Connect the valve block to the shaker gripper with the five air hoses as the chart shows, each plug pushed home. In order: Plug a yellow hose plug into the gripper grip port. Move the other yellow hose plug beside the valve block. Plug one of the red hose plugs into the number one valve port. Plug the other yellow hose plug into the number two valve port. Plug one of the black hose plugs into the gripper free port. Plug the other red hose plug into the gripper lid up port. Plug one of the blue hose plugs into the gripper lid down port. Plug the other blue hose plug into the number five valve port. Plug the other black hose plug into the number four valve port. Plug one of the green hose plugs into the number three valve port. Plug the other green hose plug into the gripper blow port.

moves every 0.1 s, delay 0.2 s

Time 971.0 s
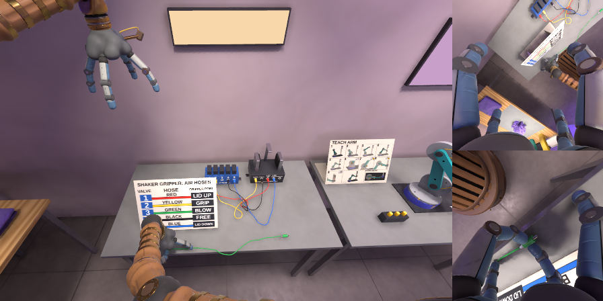C544 R428757338501600500491501600008t500487662i616501676m500514662r383500676e468624265 L412575411500600500600500503196t500610679i610500679m500390679r390500679e370532320

hold
R502500500500500501500
R502500499
hold
hold
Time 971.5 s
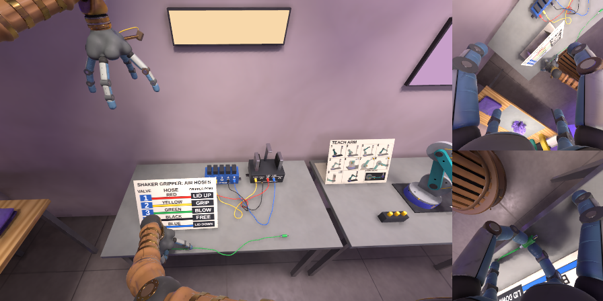C544 R428757338502600500490500600008t500487662i617501676m500514662r384499676e468624265 L412575411500600500600500503196t500610679i610500679m500390679r390500679e370532320

R501499499
hold
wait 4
R501499499
hold
hold
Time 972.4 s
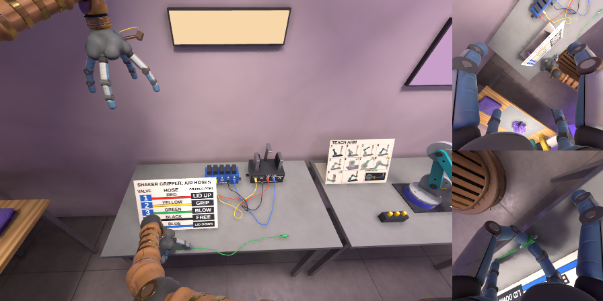C544 R428757338502600500490500600008t500487662i616501676m500514662r383500676e468624265 L412575411500600500600500503196t500610679i610500679m500390679r390500679e370532320

Rt500504497i499499501m500493495
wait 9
Ri500499500
Rt500502498i506500497m500496497r492500496
Rt500498500i520500489m500501500r483500491
Rt500495501i522500486m500504501r474500484
Rt500495501i520500486m500505501r484500489
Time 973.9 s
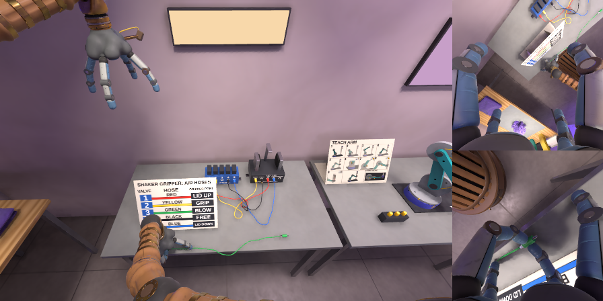C544 R427757338501600500490500600009t500486662i619500675m500514662r380500675e468624265 L412575411500600500600500503196t500610679i610500679m500390679r390500679e370532320

Ri513500489r487500490
Rt500499500m500502500
Ri504500497
hold
R502501499
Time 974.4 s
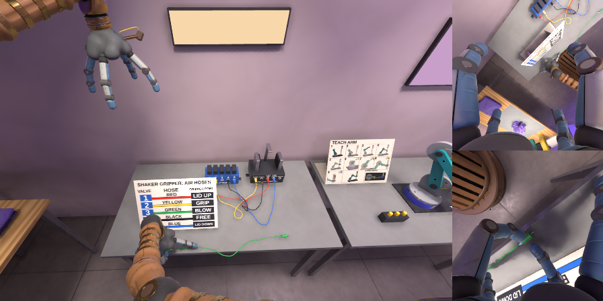C544 R428757338501600500490500600019t500481663i644500658m500519663r355500658e468624265 L413575410500600500600500503196t500610679i610500679m500390679r390500679e370532319

R502503499
R502503499
R501501498
R500501498
R500502498
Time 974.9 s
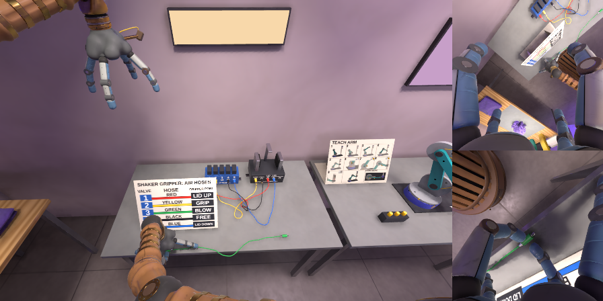C544 R428758338501600500490500600019t500481663i646500657m500519662r355500658e469625265 L413575411500600500600500503196t500610679i610500679m500390679r390500679e370532320

R501502499
R502502500
R502502500
R502502499
hold
